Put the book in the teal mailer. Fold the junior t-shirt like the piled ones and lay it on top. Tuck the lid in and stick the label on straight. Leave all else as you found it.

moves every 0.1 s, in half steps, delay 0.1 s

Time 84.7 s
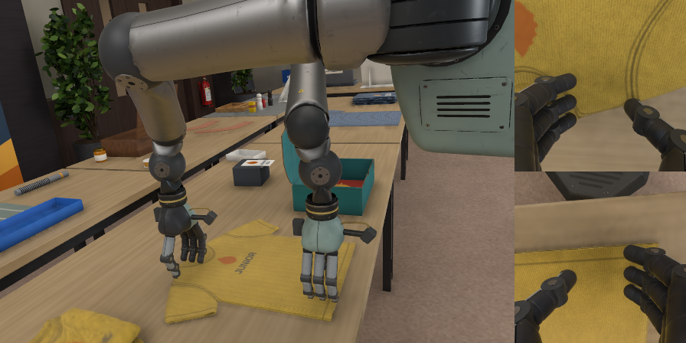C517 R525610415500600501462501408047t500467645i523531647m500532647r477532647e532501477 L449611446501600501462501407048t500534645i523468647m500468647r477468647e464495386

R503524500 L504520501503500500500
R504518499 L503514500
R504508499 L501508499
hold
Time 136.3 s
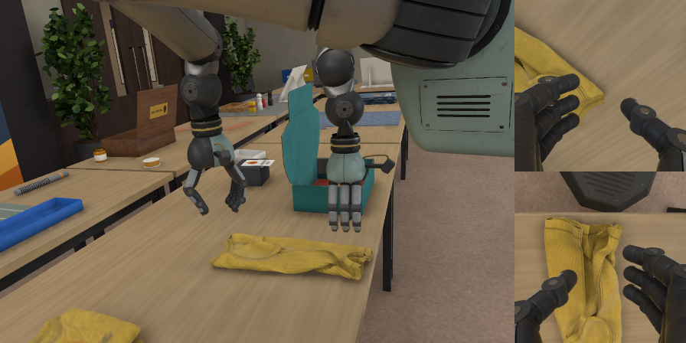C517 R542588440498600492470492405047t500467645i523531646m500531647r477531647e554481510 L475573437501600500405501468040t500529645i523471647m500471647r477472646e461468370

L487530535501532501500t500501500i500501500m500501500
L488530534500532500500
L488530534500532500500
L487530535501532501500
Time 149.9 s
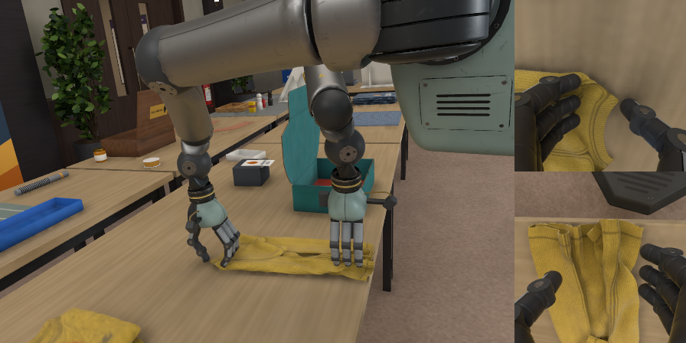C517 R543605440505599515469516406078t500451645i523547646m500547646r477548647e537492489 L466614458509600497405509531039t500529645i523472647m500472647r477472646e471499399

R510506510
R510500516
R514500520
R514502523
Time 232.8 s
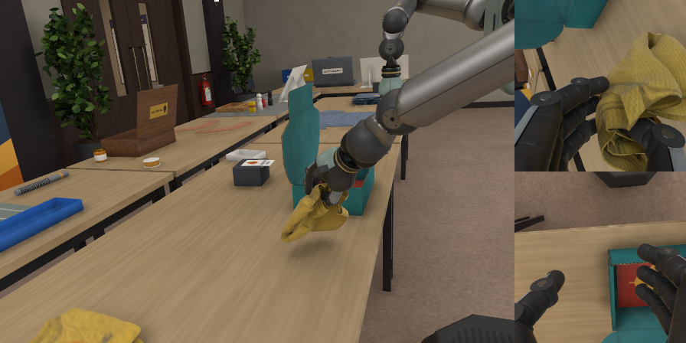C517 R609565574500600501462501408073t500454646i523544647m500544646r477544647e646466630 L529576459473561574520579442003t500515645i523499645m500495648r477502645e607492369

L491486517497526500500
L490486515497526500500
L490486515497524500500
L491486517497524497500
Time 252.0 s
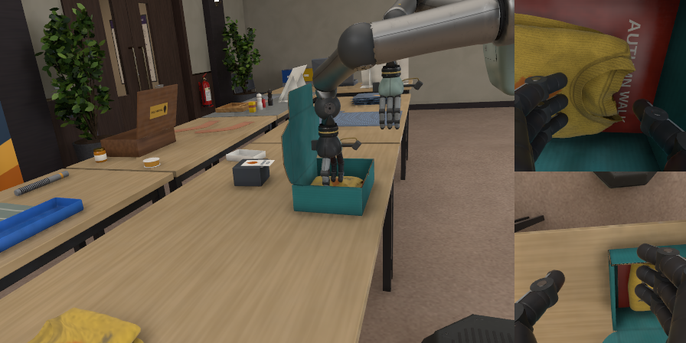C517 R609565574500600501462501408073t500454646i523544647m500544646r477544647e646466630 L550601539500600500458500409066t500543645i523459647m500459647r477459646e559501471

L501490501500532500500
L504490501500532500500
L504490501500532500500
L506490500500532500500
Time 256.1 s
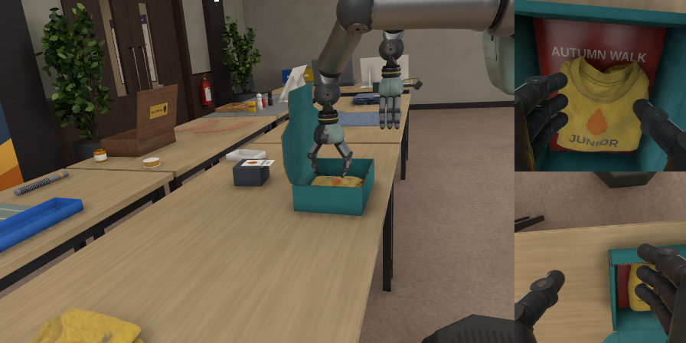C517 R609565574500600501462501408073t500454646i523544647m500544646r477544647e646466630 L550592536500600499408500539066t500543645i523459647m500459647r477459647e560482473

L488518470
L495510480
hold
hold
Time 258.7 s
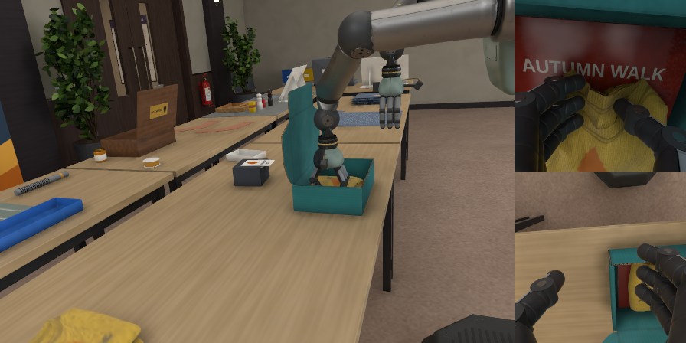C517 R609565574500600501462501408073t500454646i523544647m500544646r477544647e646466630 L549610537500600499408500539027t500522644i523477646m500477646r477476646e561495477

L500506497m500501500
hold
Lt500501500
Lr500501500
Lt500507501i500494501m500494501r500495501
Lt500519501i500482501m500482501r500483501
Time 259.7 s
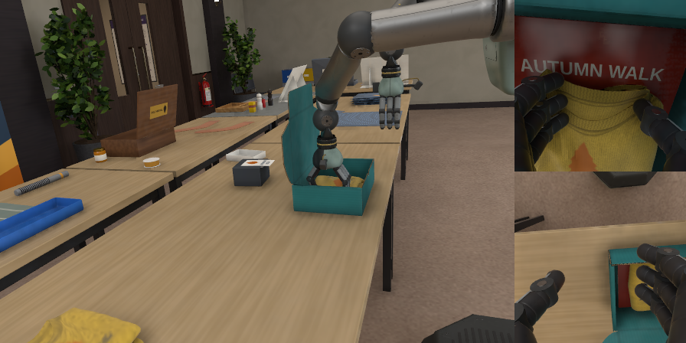C517 R609566574500600501462501408073t500454646i523544647m500544646r477544647e646466630 L549610538501600500408501539072t500546645i523454647m500456647r477457646e561495477

Lt500504500m500489499r500487499
L504504496
Lt500499500r500494500
Lm500497500
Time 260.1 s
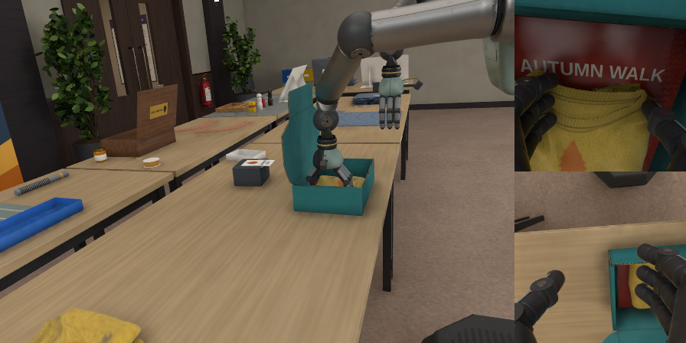C517 R609565574500600501462501408073t500454646i523544647m500544646r477544647e646466630 L549610537501600500408500538087t500550645i523452646m500445646r477446646e560496476

Lm500499501r500497501
Lt500501500i500501500r500499501
Lt500497500i500503500m500504501r500504501
Lt500492500i500505500m500507501r500507501
L503504497t500490500i500506500m500508500r500508500
hold
Lt500496500
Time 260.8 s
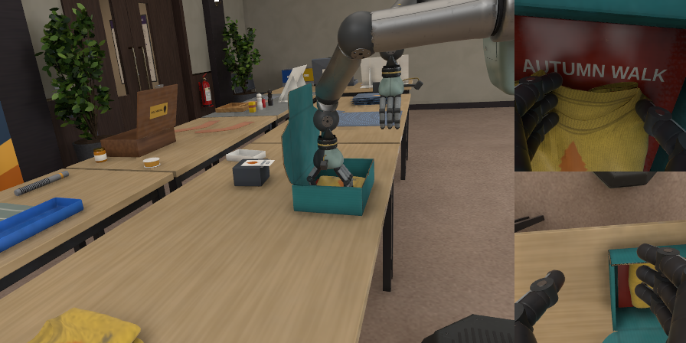C517 R609565574500600501462501408073t500454646i523544647m500544646r477544647e646466630 L549610537501600500408501539076t500544645i523456646m500450647r477450646e560496476

Lt500499500
Lt500498500i500504500m500506500r500507501
Lt500499500
hold
Li500502500
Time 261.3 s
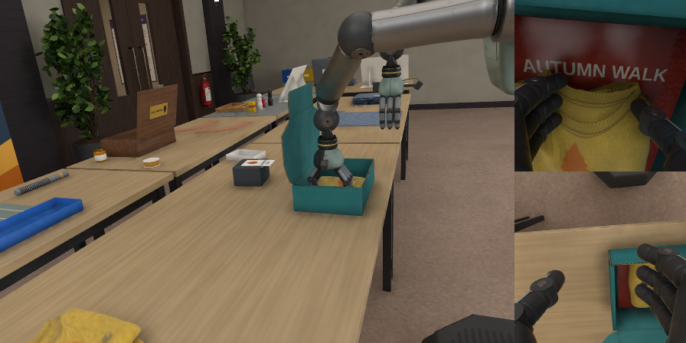C517 R609565574500600501462501408073t500454646i523544647m500544646r477544647e646466630 L549610537501600500408501539067t500540645i523461646m500455646r477453646e560496476

Lr500505500
hold
L496502499
L493502501
L489502503
L489502503
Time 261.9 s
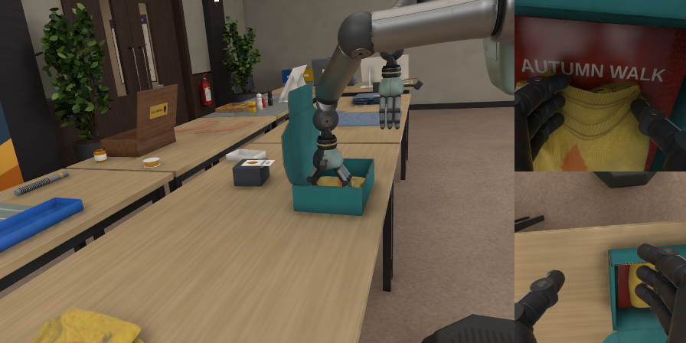C517 R609565574500600501462501408073t500454646i523544647m500544646r477544647e646466630 L549610538501600500408501539066t500540645i523462646m500457646r477455646e561496477

L490502501
L490502501t500501500
L491502503
L491502503
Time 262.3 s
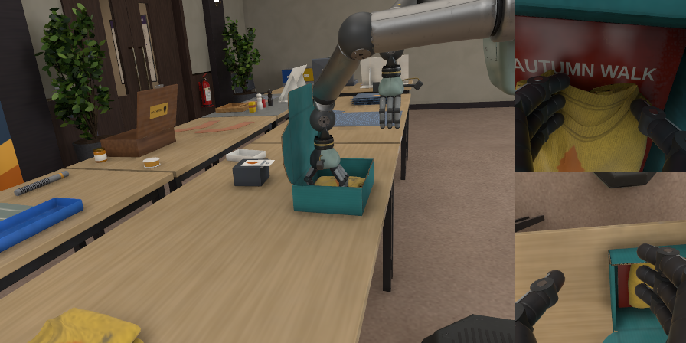C517 R609565574500600501462501408073t500454646i523544647m500544646r477544647e646466630 L546610538501600500408501539066t500540645i523462646m500457646r477455646e561496478

L494500503
L497496500
L500490500
L501484499
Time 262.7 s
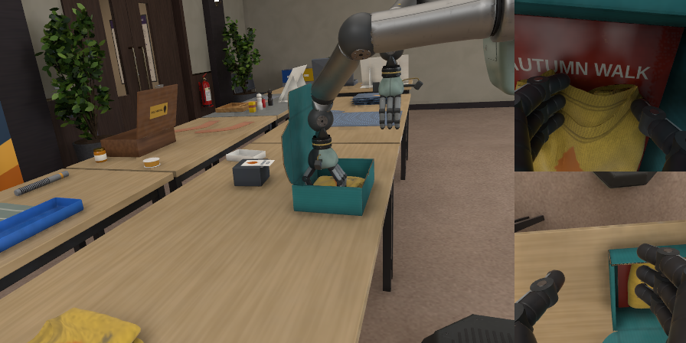C517 R609565574500600501462501408073t500454646i523544647m500544646r477544647e646466630 L545610539501600500408501539066t500541645i523462646m500457646r477456646e561496479

L503474497t500504500i500495500m500499500r500501500
L506466494t500508500i500491500m500495500r500496500
L509458489t500509500i500490500m500493500r500493500
L510454485t500507500
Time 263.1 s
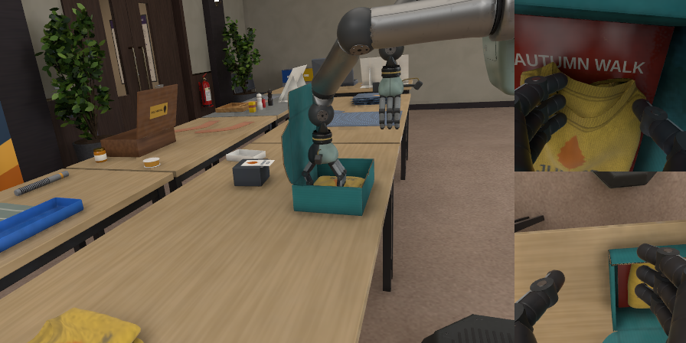C517 R609565574500600501462501408073t500454646i523544647m500544646r477544647e646466630 L546605539500600500408500539069t500544645i523458647m500456646r477457646e561493477

L512452483
L512456483
L510464487
L509474489
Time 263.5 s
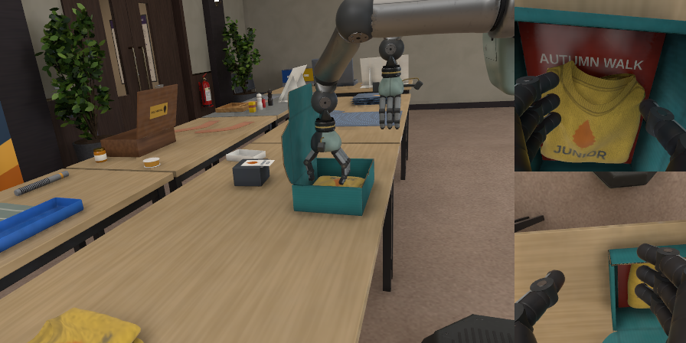C517 R609565574500600501462501408073t500454646i523544647m500544646r477544647e646466630 L548596536500600500408499538081t500550645i523452646m500451646r477451646e559486472

L504486493
L503494497
hold
hold
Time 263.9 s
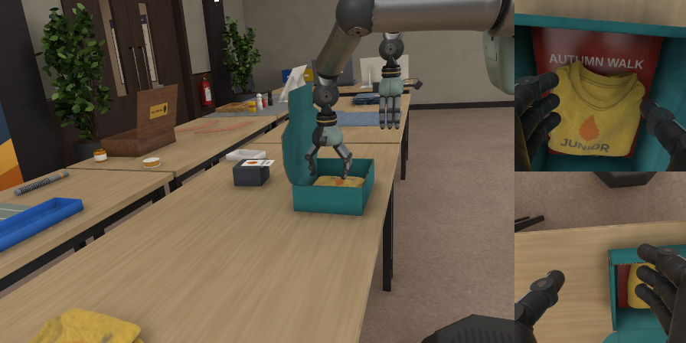C517 R609565574500600501462501408073t500454646i523544647m500544646r477544647e646466630 L549592535500600500408500539081t500550645i523452646m500451646r477451646e559484470

L508502509t500497500i500502500m500503500r500503500
L515506522t500494500i500506500m500506500r500506500
L521510536i500509500m500509500r500509500
L523514547t500494500i500505500m500506500r500506500
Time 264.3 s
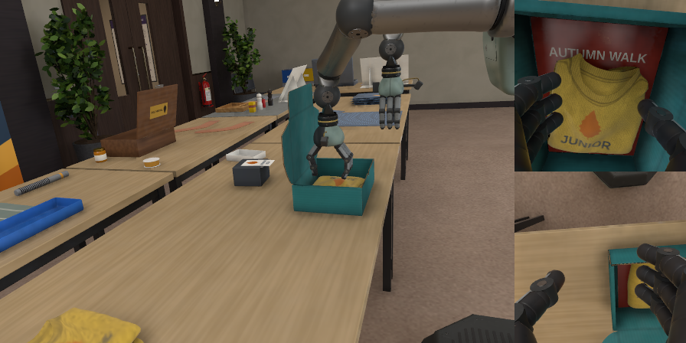C517 R609565574500600501462501408073t500454646i523544647m500544646r477544647e646466630 L551593538500600500408500538074t500547645i523455646m500455646r477455646e559485472

L527514551t500493500i500505500m500505500r500505500
L530516554t500499500i500504500m500504500r500504500
L529514553t500498500e524516557
L529516550t500498500i500501500m500501500r500501500e527512557
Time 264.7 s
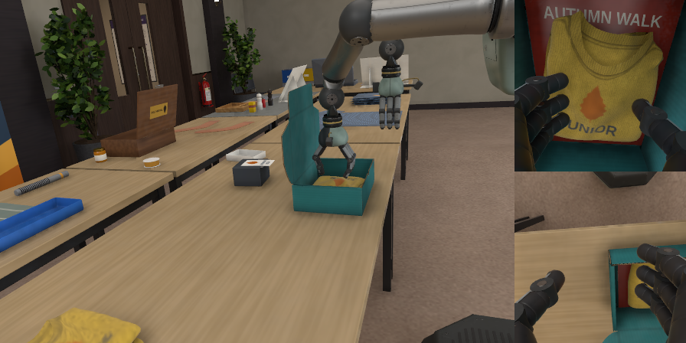C517 R609565574500600501462501408073t500454646i523544647m500544646r477544647e646466630 L556597550500600500408500539063t500542645i523461646m500461646r477461646e563489483

L527522549t500494499i500502500m500502500r500502500e527524554
L525528543t500498500i500501500m500501500r500501500e527530549
L518528530t500497500i500502500m500502500r500502500
L511524517t500501500i500499500m500500501r500500501
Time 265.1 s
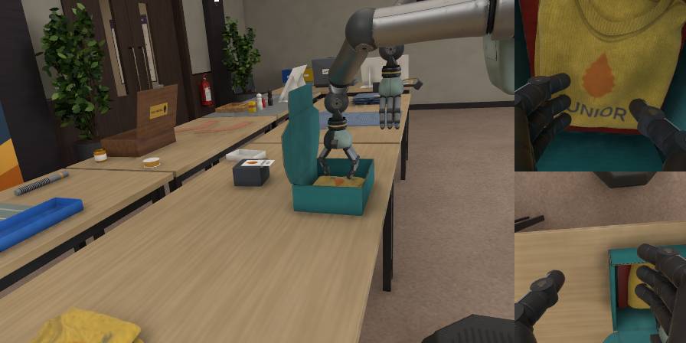C517 R609566575500600501462501408073t500454646i523544647m500544646r477544647e646466630 L562602560500600500408500539059t500539645i523463646m500463646r477463646e569493494

L504522507i500499500
L504522501t500501500m500499500r500499500
L501520499
L503518497
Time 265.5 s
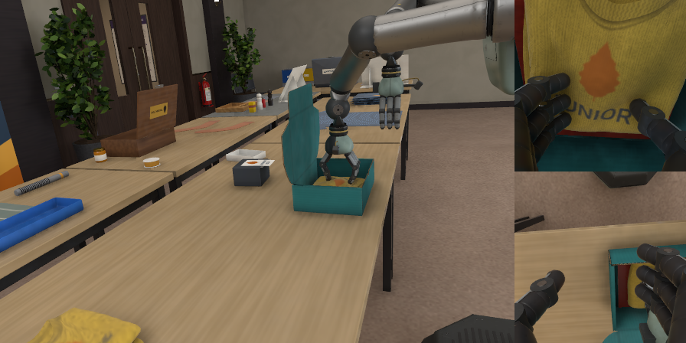C517 R609565574500600501462501408073t500454646i523544647m500544646r477544647e646466630 L562607563500600500408500538059t500539645i523462646m500462647r477462647e571497498

L503514497
L503510497
L503506497
L503506497
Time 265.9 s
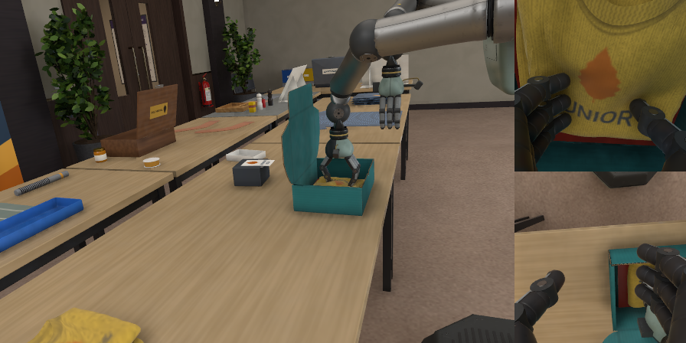C517 R609565574500600501462501408073t500454646i523544647m500544646r477544647e646466630 L563610563500600500408500538059t500539645i523462646m500463646r477463646e572499499

L500506497
L499506499
L494504500i500500501
L493504501
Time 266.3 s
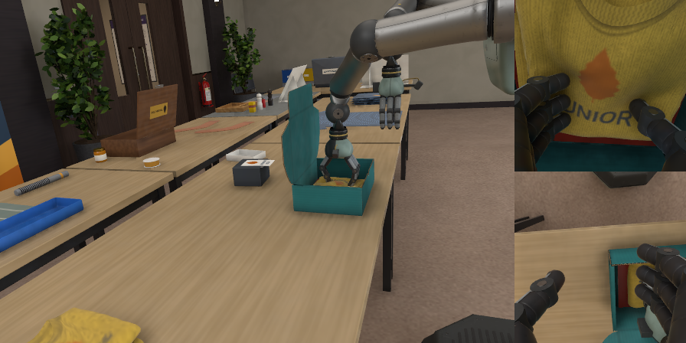C517 R609565574500600501462501408073t500454646i523544647m500544646r477544647e646466630 L562610563500600500408500539059t500539645i523462646m500462646r477462646e572499499

L490504501t500501501
L489504500
L492504500i500503500
Lr500501501
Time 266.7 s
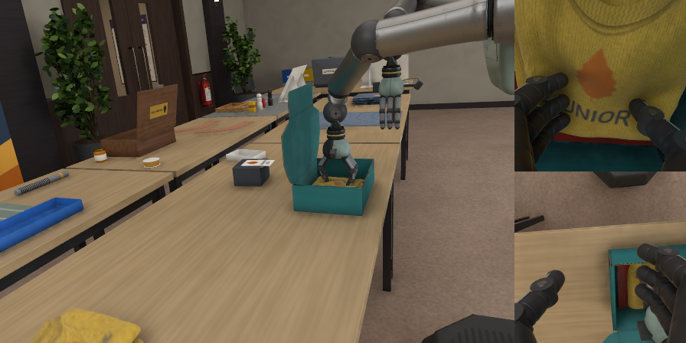C517 R609565574500600501462501408073t500454646i523544647m500544646r477544647e646466630 L560610564500600500408500539059t500538645i523460647m500461646r477461646e573500500

L497504497m500501501
Lt500502501i500503500m500502501
L497500497t500502500i500504500r500502500
L497492497t500503500m500502500
L496480496
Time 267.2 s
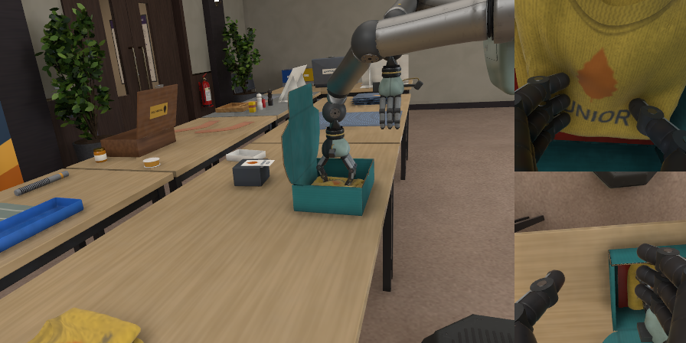C517 R609565574500600501462501408073t500454646i523544647m500544646r477544647e646466630 L560609564500600500408500539059t500539645i523462647m500462647r477462647e573500500

L496468493
L496460484t500501500i500500499
L498458472t500499500i500498500m500500499r500500499
L492450455i500498500
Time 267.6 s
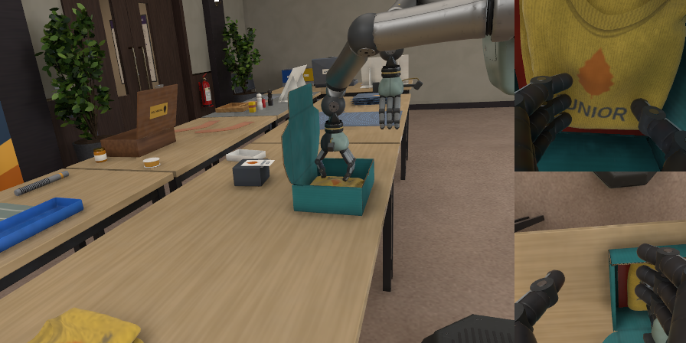C517 R609565575500600501462501408073t500454646i523544647m500544646r477544647e646466630 L559603562500600500408500539060t500541645i523464646m500463647r477463647e571496498

L488442442m500499500r500499500
L484442435
L482446429
L479450426
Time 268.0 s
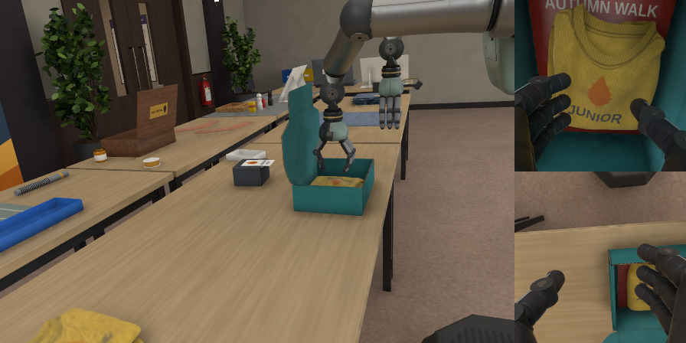C517 R609565574500600501462501408073t500454646i523544647m500544646r477544647e646466630 L556591550499600500408499539060t500540645i523463647m500462647r477462647e564487485

L477456430e484460440
L480464442e490470452
L485472456
L492484474
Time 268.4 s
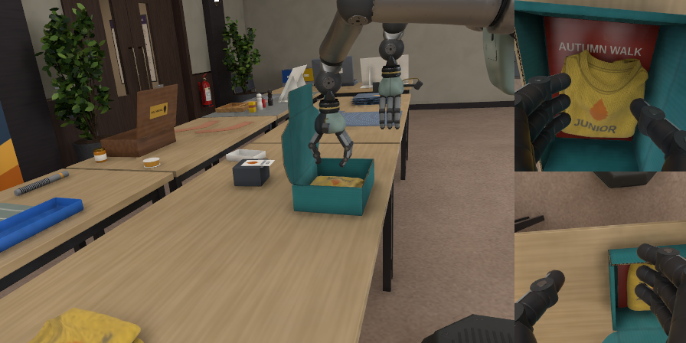C517 R609565574500600501462501408073t500454646i523544647m500544646r477544647e646466630 L551583536500600501408499539060t500540645i523463647m500462647r477462647e560478471

hold
hold
hold
R498500507496502501500i500499500m500498501r500498500 L501494496500492500500t500498500i500502500m500502500r500502500
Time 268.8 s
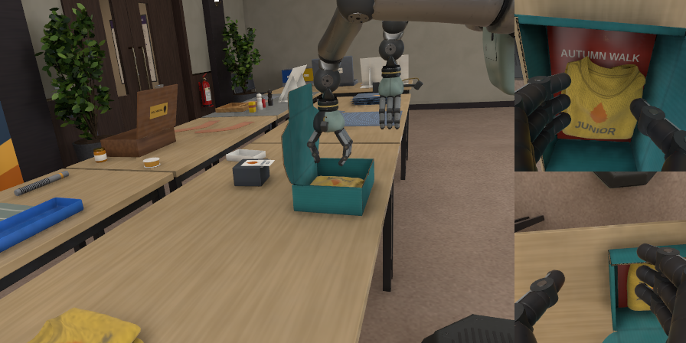C517 R609565574500600501462501408073t500454646i523544647m500544646r477544647e646466630 L550581534500600500408500539060t500540645i523463647m500462647r477462647e559477467

R494500517491504505500t500504500i500495500m500494501r500495500 L500490492500482500500t500495500i500505500m500505500r500505500
R490498527486504508500t500508499i500492499m500491500r500492500 L500486486500474500500t500492500m500505500r500505500
R487498532481506510500t500511500i500490500m500489500r500490500 L502486482500468500500t500495500i500505500m500505500r500505500
R484498535479508512500t500511500i500489500m500489500r500489500 L499486479500464500500t500495500i500505500m500505500r500505500
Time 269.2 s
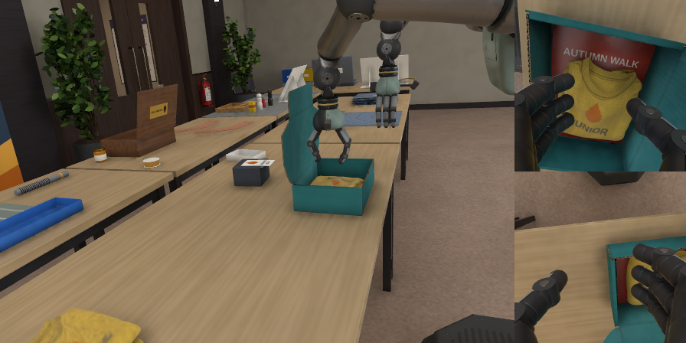C517 R606565579496600493459492409062t500458645i523539647m500538647r477538647e654468635 L550579533500600500403500525051t500535645i523467647m500466647r477466647e559477466

R482498534479506512500t500510500i500495500m500495500r500495500 L498486480500462500500t500495500i500505500m500505500r500505500
R484500532480506511500t500505500i500495500m500495500r500495500 L499486479500462500500t500496499i500501500m500502500r500501500
R484500535480508511500i500499500m500498500r500499500 L499488479500462500500t500492498i500503499m500504499r500503499
R484500535480508511500t500506498i500495499m500495499r500495499 L499486479500462500500t500498500i500501500m500501500r500501500e500490486
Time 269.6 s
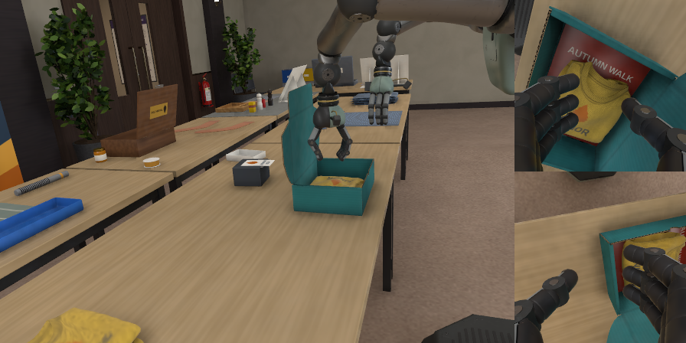C517 R603566586487597477456474414044t500468645i523531647m500530647r477530647e670475642 L549577529500600500400500496042t500530645i523471647m500470647r477470647e558477461

R482500534477506511500t500502500i500498500m500499500r500498500 L498486477500462500500t500496499i500503499m500503499r500503499e503476489
R481500535479506512500t500504500m500498500r500498500 L498484480500464500500t500502500i500500501m500501500r500501500e503478489
R482498536480506511500t500500501i500499500m500501500 L499484482500464500500t500502500
R482498534480508511500 L498484477500462500500i500499500m500499500
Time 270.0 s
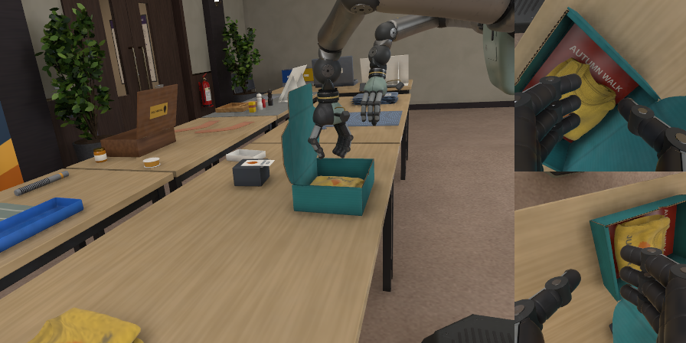C517 R598566594478590463455457422039t500471645i523529647m500527647r477528647e682482644 L548574525500600500405500469037t500528644i523472647m500473646r477472646e558474457

R481500532480508511500t500499500 L496486476500462500500
R481500529481510507500 L498488477499464499500e496512482
R484500524482512501500 L498486480500464500500
R487500515482514498500 L498486480500462500500
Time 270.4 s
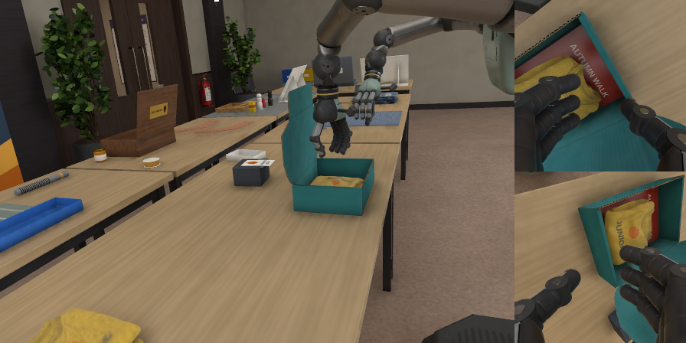C517 R594566601470582452453443432040t500471645i523528646m500528647r477527647e689486645 L548571521500600500418500443040t500529644i523472646m500472646r477472646e557474452

R490500507483514494500 L498486477501464499500
R490498504483514491500 L495488472510468493500
R490498504482516493500 L489490466519474490500
R490498501482516493500 L485496462524476488500
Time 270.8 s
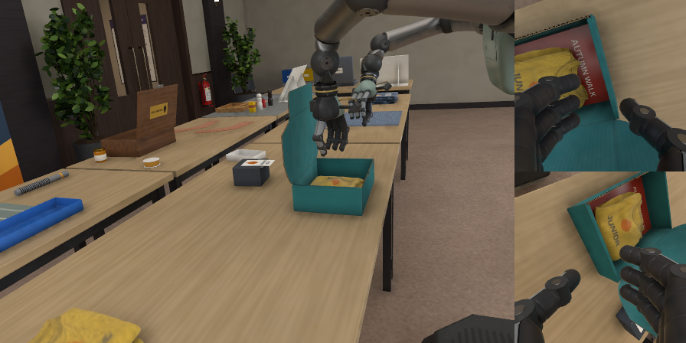C517 R591566604468577444443438446040t500470645i523528646m500528647r477527647e688487645 L546568516503600505435505424040t500529644i523472646m500472646r477472646e557476445

R490498504483516491500 L484496463527478485500
R491500505483516491500 L484496463527480485500
R493500507485516493500 L484496463529478486500
R493500507485514493500 L487494463529478486500
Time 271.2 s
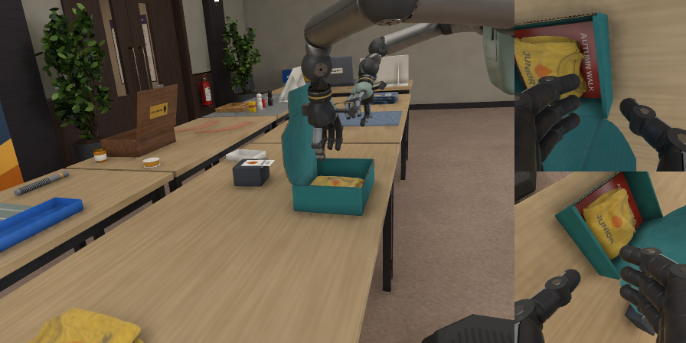C517 R589566605466571439434435462040t500470645i523528646m500528647r477527647e688489645 L543568509510596525449527418040t500529644i523472646m500472646r477472646e560481425

R491498505482514493500 L488494464527480485500
R491500508482516493500 L488496464527478485500
R490502510483516491500 L487498466529478486500
R491502508483516491500 L487498466529478486500
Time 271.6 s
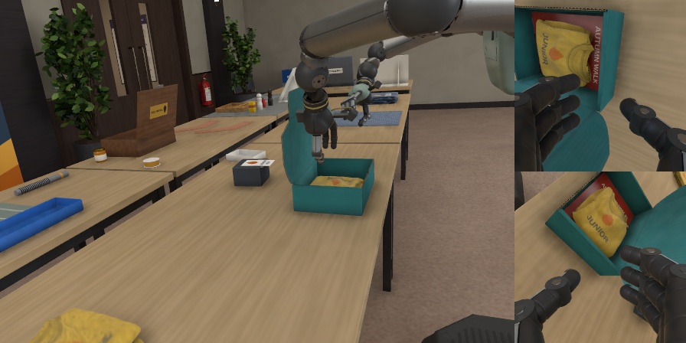C517 R587566607463565434426436478040t500470645i523528646m500528647r477527647e687490645 L539567502514588546467548419040t500529644i523472646m500472646r477472646e566488407

R491500505485516493500 L486498469526478486500
R491500505483516491500 L485498476522478482500
R491500508482516493500 L486498483517478478500
R490500510482514493500 L487500493512478475500
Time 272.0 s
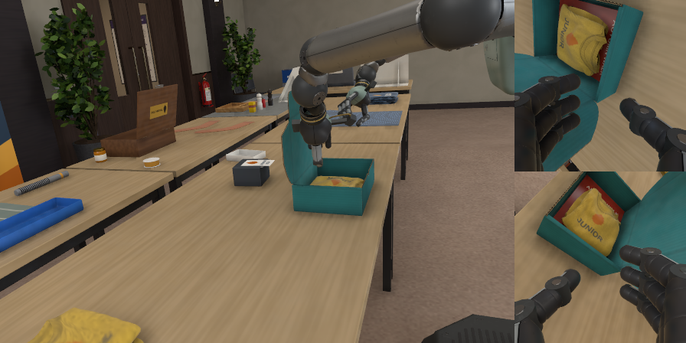C517 R584567608459559431421439495040t500470645i523528646m500528647r477527647e687492645 L536566497516576563488565425040t500529644i523472646m500472646r477472646e574493395

R491500508483514491500 L489500497509478472500
R491500508485516493500 L490502496509478472500e497508500
R493500507483516494500e500506500 L489502494509476472500
R493498507482516493500 L487500496509476472500
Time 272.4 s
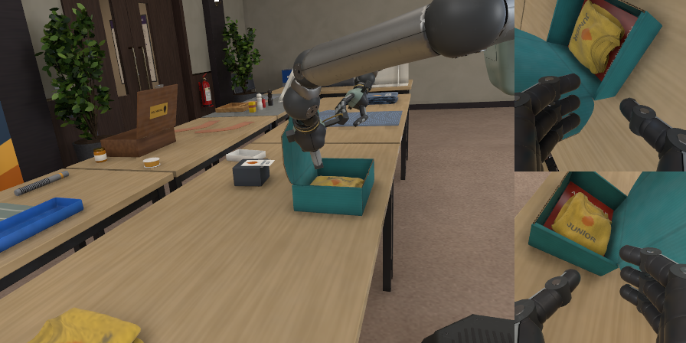C517 R582567611454553428418445512040t500470645i523528646m500528647r477527647e687495645 L533567496519568571514570430040t500529644i523472646m500472646r477472646e575495394

R493498507483516491500 L487500496509478472500
R491502508483516491500 L487502496509478472500
R491500508482516493500 L487500498509478472500
R491500508482516493500 L490500498509476472500
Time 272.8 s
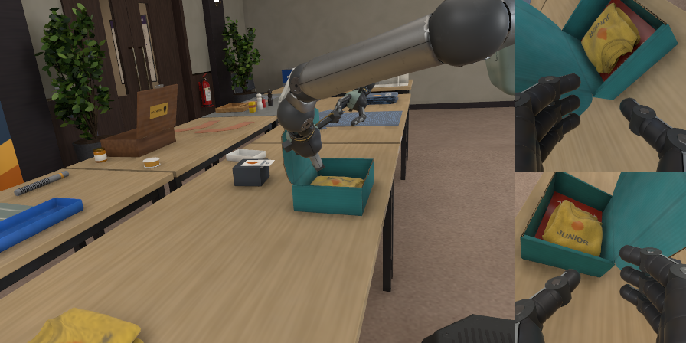C517 R579567612449546428417453528040t500470645i523528646m500528647r477527647e687496645 L530567496520559578540568439040t500529644i523472646m500472646r477472646e576498393

R490498507485516493500 L490500496509476472500
R491498505485516493500 L490500496509478472500
R491498505482516493500 L486500497509478472500
R490502507482516493500 L486502497509478472500
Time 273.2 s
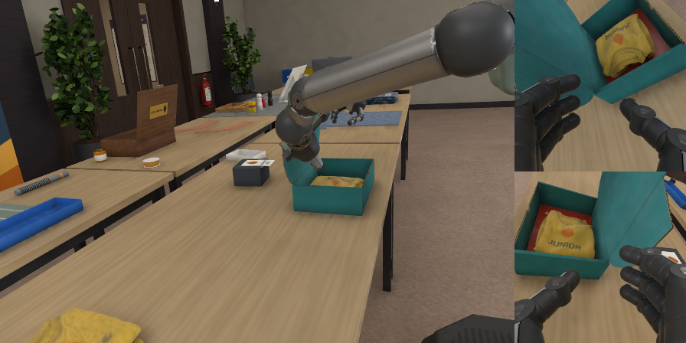C517 R577567614443540428418462544040t500470645i523528646m500528647r477527647e688499644 L527567495518550585564560452040t500529644i523472646m500472646r477472646e577502392

R491502508483514491500 L489502497509476472500
R491500508483514491500 L492500497509476472500
R491498505483516494500 L493500496509478472500
R491498505483516494500 L490500496509478472500
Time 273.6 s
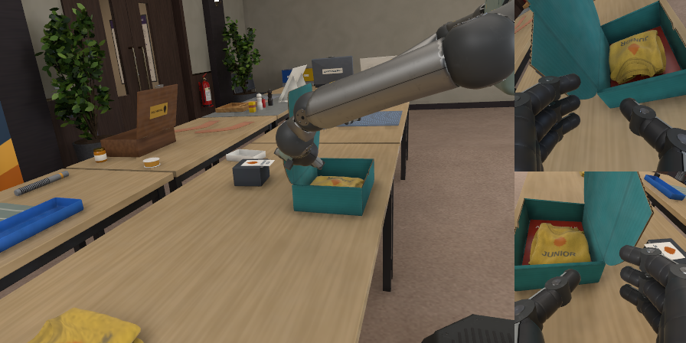C517 R574567616438535430422474557040t500470645i523528646m500528647r477527647e689502644 L524567495513541590582546468040t500529644i523472646m500472646r477472646e580506390

R493500507483516491500 L489500497509478472500
R491500505483516491500 L489500497509476472500
R491502505483516491500 L490500496509476472500
R491500505483516494500 L490500496509478472500
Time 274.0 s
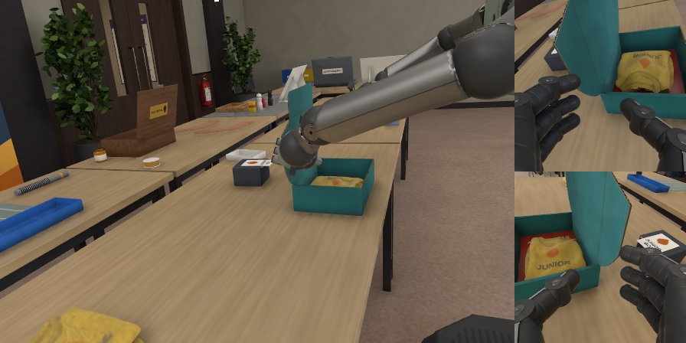C517 R572568618432530434428487568040t500470645i523528646m500528647r477527647e690504644 L521567494505533594595528485040t500529644i523472646m500472646r477472646e582510389

R491500505483516494500 L489500497509478472500
R486502505485516495500 L489500497508476473500
R474504502484516498500 L486502500509476475500
R460504499487516507500 L473506518515476480500e497524511
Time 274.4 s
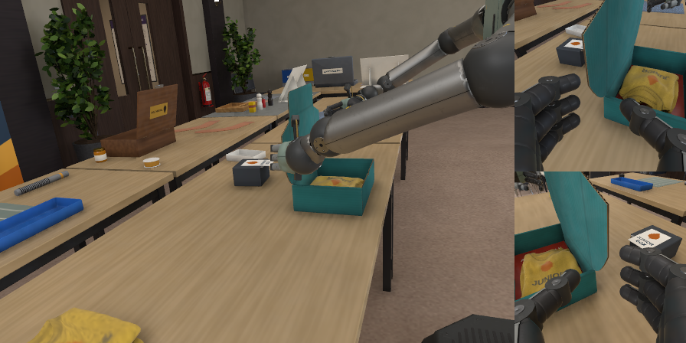C517 R569568619425525439436499577040t500470645i523528646m500528647r477527647e690507643 L518567494495528596600508503040t500529644i523472646m500472646r477472646e585513387

R451506495488516511500 L461508537519476490500
R455504493491514511500e468528492 L462506542518480499500
R469502497494512508500 L470504532516486502500
R486498497 L486500517508492503500
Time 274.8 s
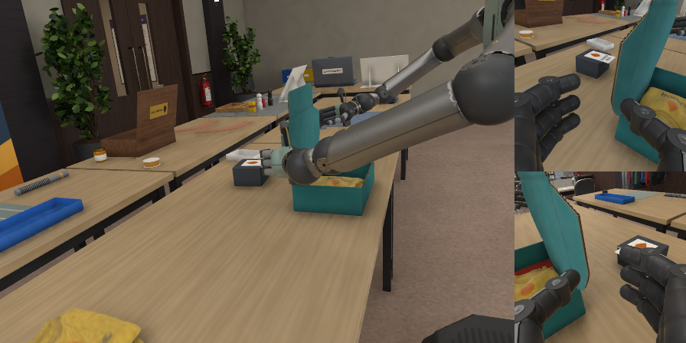C517 R558569619417515446446501584040t500470645i523528646m500528647r477527647e684514642 L509569502481515597598500520040t500529644i523472646m500472646r477472646e584521392

hold
hold
hold
L500498500
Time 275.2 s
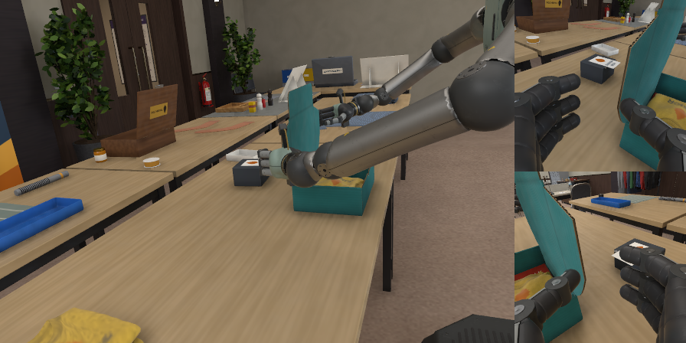C517 R558569619417514447446501584040t500470645i523528646m500528647r477527647e683514642 L509569502479514597598500521040t500529644i523472646m500472646r477472646e584522392

hold
hold
R501498499
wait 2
R499498493 L506498506
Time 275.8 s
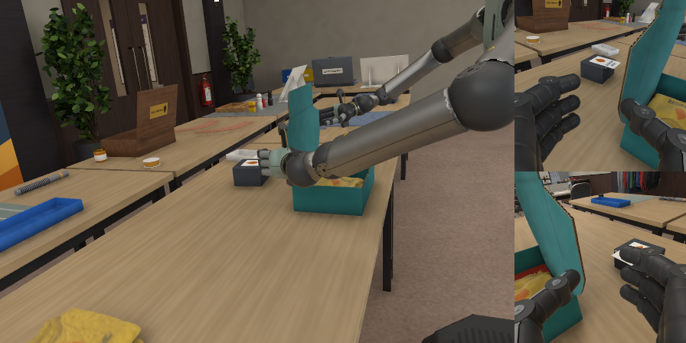C517 R557569619417514447446501584040t500470645i523528646m500528647r477527647e683514642 L509569503479514597598500521040t500529644i523472646m500472646r477472646e584522392

R495496486 L511498514
R493496476 L515498522
R491496470 L518498524
R491496467 L521498527
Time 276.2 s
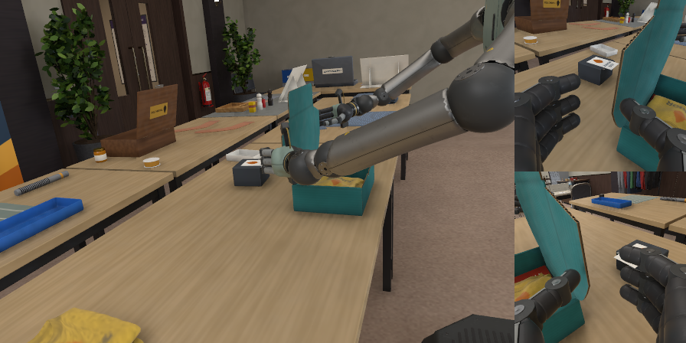C517 R556569614417514447446501584040t500470645i523528646m500528647r477527647e682515641 L511569507479514597598500521040t500529644i523472646m500472646r477472646e583523393

R492496469 L519496529
R492498469 L516496529
R491498470 L516496529
R492498474 L515498524
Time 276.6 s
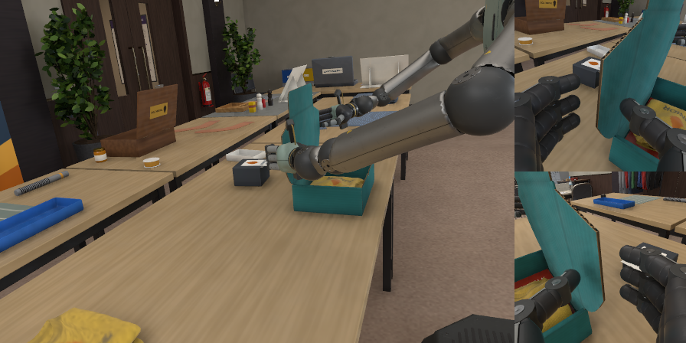C517 R554569608417514447446501584040t500470645i523528646m500528647r477527647e681516641 L514568512479514597598500521040t500529644i523472646m500472646r477472646e583524394

R496496482 L512498516
L510498507
L504498501
R501498499
